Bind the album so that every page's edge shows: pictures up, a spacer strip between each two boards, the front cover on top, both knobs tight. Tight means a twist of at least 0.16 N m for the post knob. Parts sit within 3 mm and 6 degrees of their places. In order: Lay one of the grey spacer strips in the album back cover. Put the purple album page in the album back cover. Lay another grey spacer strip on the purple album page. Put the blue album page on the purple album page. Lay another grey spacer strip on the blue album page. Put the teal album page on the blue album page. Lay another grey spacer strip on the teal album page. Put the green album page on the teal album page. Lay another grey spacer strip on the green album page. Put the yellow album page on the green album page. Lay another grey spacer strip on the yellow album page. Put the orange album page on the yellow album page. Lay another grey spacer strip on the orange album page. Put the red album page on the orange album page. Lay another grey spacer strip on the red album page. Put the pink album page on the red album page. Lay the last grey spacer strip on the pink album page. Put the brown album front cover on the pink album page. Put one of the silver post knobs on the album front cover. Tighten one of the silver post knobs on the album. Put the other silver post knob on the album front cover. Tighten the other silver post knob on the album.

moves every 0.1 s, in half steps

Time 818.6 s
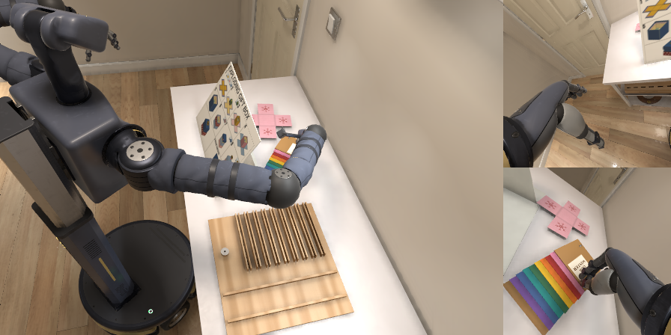C551 R560729454500600500509500600000t515541624i524550625m506551625r490540566l479539559e528658361 L377678523500600500433500426096t515512623i521394624m504394625r487393622l472396602e287634472

R467510474500466500500t501514494i498493497m499493496r500500497l500500497e497506482
R470510476500466500500t502516493i498492497m499492496r500500497
R470508476500466500500r500500497l501500498
R469508474498466501500r500500497l501501498
R469508474498468501500l501501498
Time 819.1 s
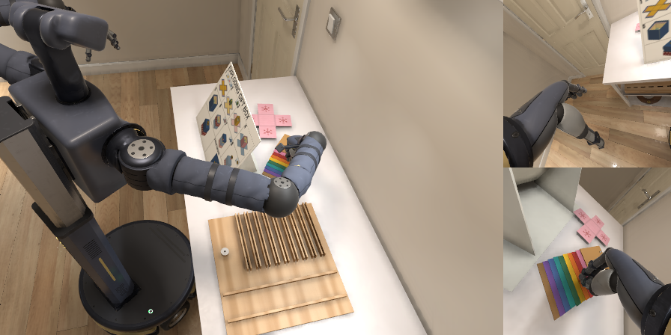C551 R552731447501600500477500597000t515543623i524549625m505549624r490540561l479540555e527660356 L377678523500600500433500426096t515512623i521394624m504394625r487393622l472396602e287633472

R469510474500468500500r500500497l500500498
R472512477501470502500r500501497l500500498
R478514482501476502500l500500498
R484524488498482501500r500501498l500501498
R488534493498488501500r500501498
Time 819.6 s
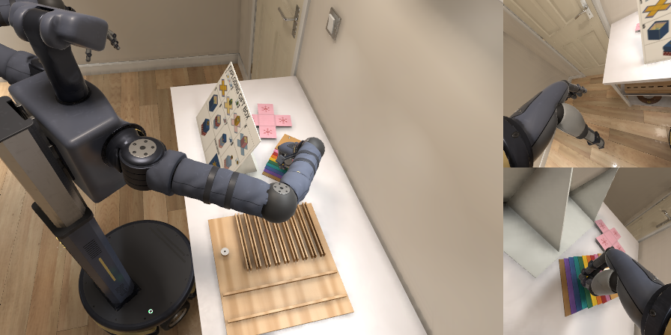C551 R545736442500600500456500590000t515543623i524549625m505548624r490541557l479541552e526662354 L377678523500600500433500426096t515512623i521394624m504394625r487393622l472396602e287633472

R493532498500492500500l500501499
R498524501r500501499l500501499
R500518500r500501499
R500514500r500502499
R500510500500500500500
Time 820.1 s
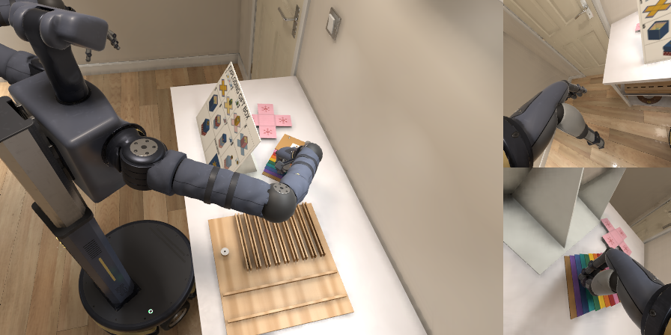C551 R545742442500600500454500589000t515543623i524549625m505548624r490543556l478542551e526665356 L377678523500600500433500426096t515512623i521394624m504394625r487393622l472396602e287633472

R500508500
R499506498
L500500500
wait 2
R499506498
R501508498
R505508496498498501500
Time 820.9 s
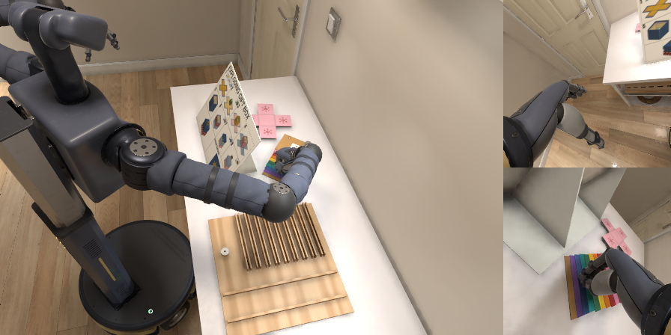C551 R545742442500600501454500589000t515543623i524549625m505547623r490543556l478542551e526665356 L377678523500600500433500426096t515512623i521394624m504394625r487393622l472396602e287633472

R511508495e502496508
R518508490500496500500
R526506488500496500500
R528506488500496500500
R526506488498496501500
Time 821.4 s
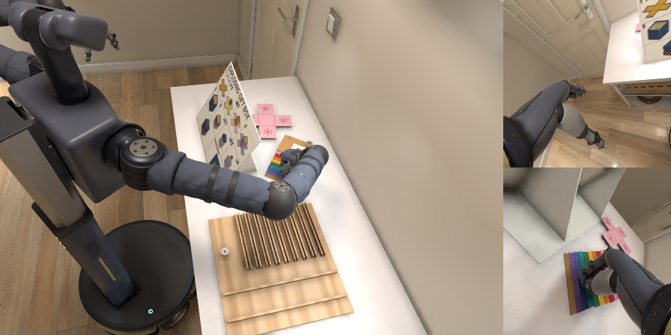C551 R550742440500600501451499587000t515543623i524549625m505548624r490543556l478542551e527665358 L377678523500600500433500426096t515512623i521394624m504394625r487393622l472396602e287633472

R526506488498496501500
R526506488
R525506486500496500500
R523506487
R524506489498496501500
